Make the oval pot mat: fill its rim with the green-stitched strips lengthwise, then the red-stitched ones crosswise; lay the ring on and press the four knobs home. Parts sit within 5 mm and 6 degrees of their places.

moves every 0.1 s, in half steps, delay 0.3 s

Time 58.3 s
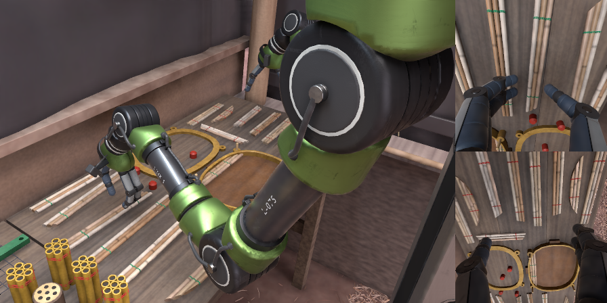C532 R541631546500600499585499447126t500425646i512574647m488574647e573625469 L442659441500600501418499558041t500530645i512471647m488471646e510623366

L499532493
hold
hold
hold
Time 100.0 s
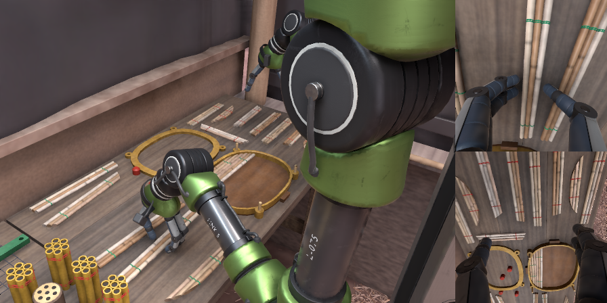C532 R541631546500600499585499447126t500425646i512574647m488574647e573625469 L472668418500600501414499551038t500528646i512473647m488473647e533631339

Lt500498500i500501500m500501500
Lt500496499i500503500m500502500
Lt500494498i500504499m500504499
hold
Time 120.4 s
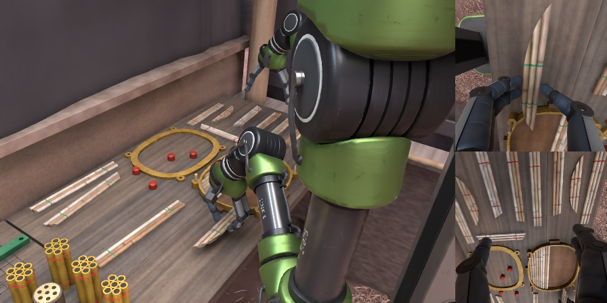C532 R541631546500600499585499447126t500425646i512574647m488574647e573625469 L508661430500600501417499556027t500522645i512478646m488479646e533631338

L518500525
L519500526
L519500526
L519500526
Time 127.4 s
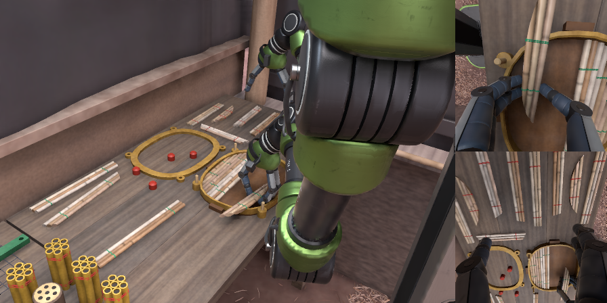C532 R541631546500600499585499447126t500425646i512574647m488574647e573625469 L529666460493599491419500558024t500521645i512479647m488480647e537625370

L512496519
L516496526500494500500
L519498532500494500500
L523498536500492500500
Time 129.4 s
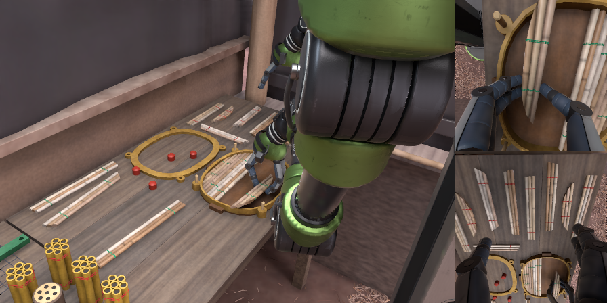C532 R556631557499600499588500453126t500425646i512574647m488574647e578622477 L534665470494599491415500553024t500521645i512479647m488480647e540620382

R526498514500498500500 L519498526503494497500
L520500528504494496500
L520500525507496496500
L518502519509496495500
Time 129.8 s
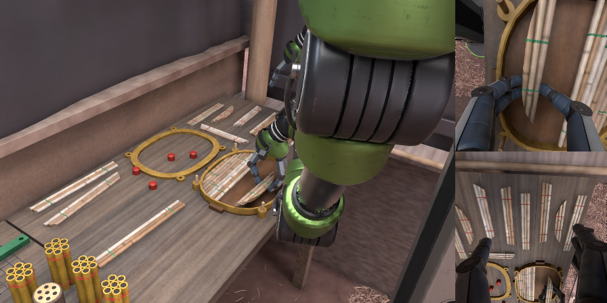C532 R564631562500600499590500456126t500425646i512574647m488574647e581620481 L536665474495599491413500550024t500521645i512479647m488480647e541618386

L515502516510498493500
L511502512510498493500
L511502509509500495500t500495499i500507498m500504499
L508502506507500496500
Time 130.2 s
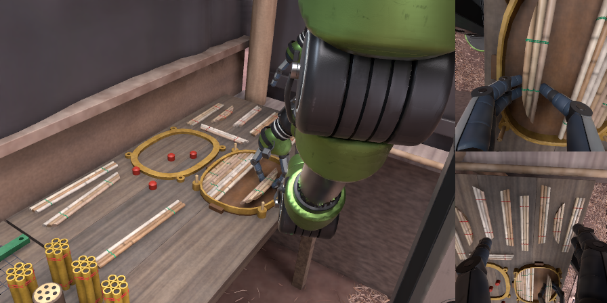C532 R564631562500600499590500456126t500425646i512574647m488574647e581620481 L539666478498600494412501548024t500521645i512479647m488480647e542616388

L507500504506500497500
L506500503506500497500
hold
hold
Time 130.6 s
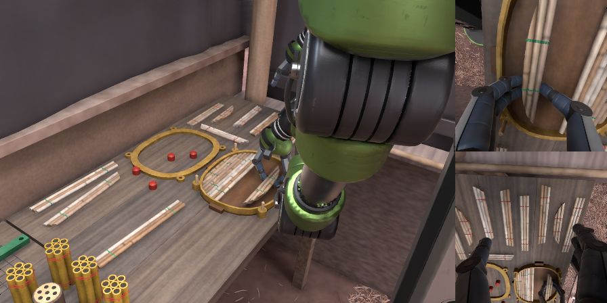C532 R564631562500600499590500456126t500425646i512574647m488574647e581620481 L541666480500600498412501548024t500522646i512480647m488480647e542617387

hold
hold
hold
hold
R500496497
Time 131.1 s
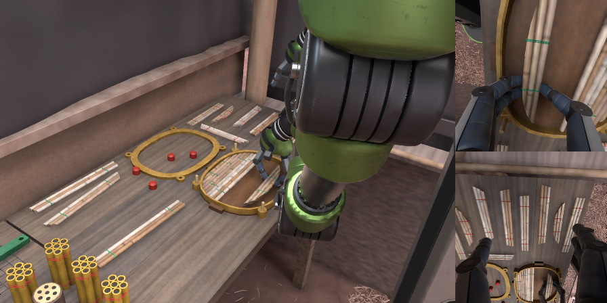C532 R564631562500600499590500456126t500425646i512574647m488574647e581620481 L541666480501600500412501548024t500522646i512480647m488480647e541617387

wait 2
R500498497 L500502497
Lt500496499i500504498m500503499
L500504497t500499500i500502500m500501500
Lt500501500i500499500m500499500
R500498497 Lt500502500i500498500m500498500
Lt500504500i500497500m500497500
Lt500505500i500496500m500496500
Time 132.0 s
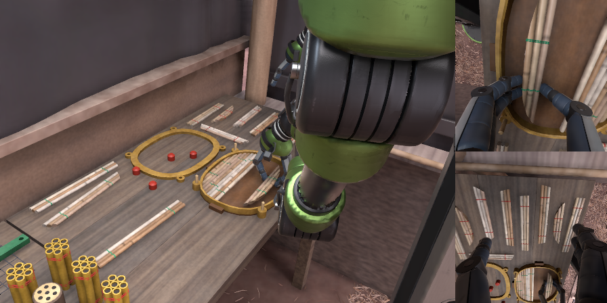C532 R564631562500600499590500456126t500425646i512574647m488574647e581620481 L541667480501600500412501548025t500522646i512479647m488480647e541617387

Lt500505500i500496500
L500500497t500505500i500496500
hold
L497498494496500496500t500503501m500499500
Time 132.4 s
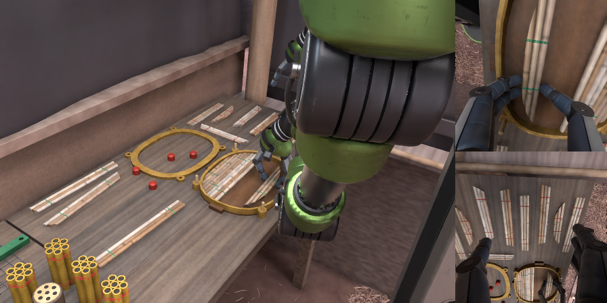C532 R564631562500600499590500456126t500425646i512574647m488574647e581620481 L541667480501600500412501548031t500525645i512476647m488477647e541617387

L495496491493502490500i500498500
L486494485488502481500i500499500
L482492481484504471500i500501500
L478492477480504467500
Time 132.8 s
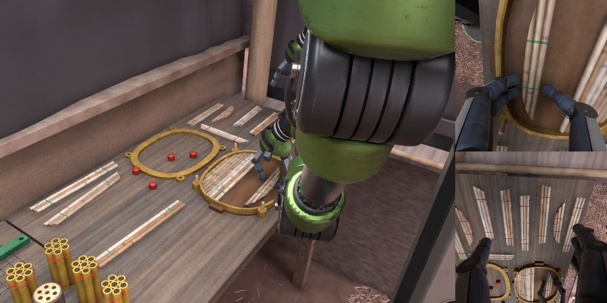C532 R564631562500600499590500456126t500425646i512574647m488574647e581620481 L541667480502600499412502548037t500528645i512473647m488475647e541617387

L478492474480504464500
L483492473480504464500
L488492470481502465500t500501500
L502494470484502474500t500500501
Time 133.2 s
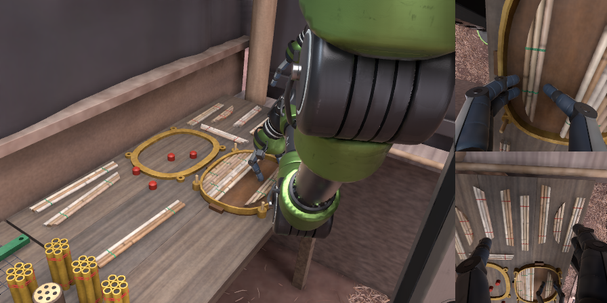C532 R564631562500600499590500456126t500425646i512574647m488574647e581620481 L539665478516598491415518549037t500528646i512474647m488475647e537616389

L517496471t500500501
L525500474t500500501
L528502477t500500499
L525502482
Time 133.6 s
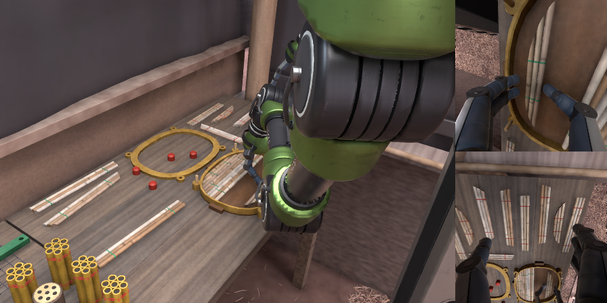C532 R564631562500600499590500456126t500425646i512574647m488574647e581620481 L538664473531593482420536547036t500528646i512474647m488475647e534616389

L519502488
L512500492
hold
Lt500500501
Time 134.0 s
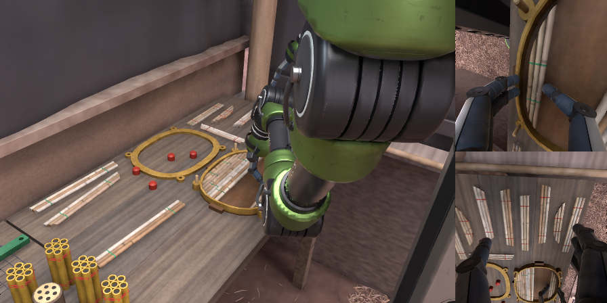C532 R564631562500600499590500456126t500425646i512574647m488574647e581620481 L541664470533592480421538547036t500527645i512474647m488475647e535617387

hold
hold
hold
L504500496
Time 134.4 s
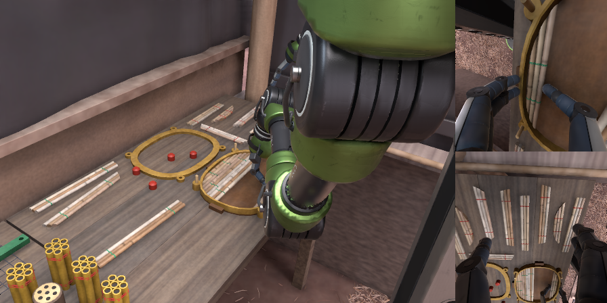C532 R564631562500600499590500456126t500425646i512574647m488574647e581620481 L542664470533592480421538547036t500527645i512474647m488475647e535617387

L507500493
hold
Lt500501500
hold
hold
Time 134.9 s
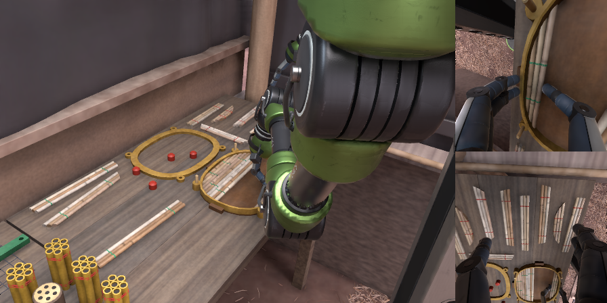C532 R564631562500600499590500456126t500425646i512574647m488574647e581620481 L543664469533592480421538547035t500527646i512474647m488475647e535617387

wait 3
L497490500
L493480501t500503500i500498500m500498500
L483470499504500504500t500502500
L469462496507500510500t500501500i500499500
L448452491512500519500t500499500
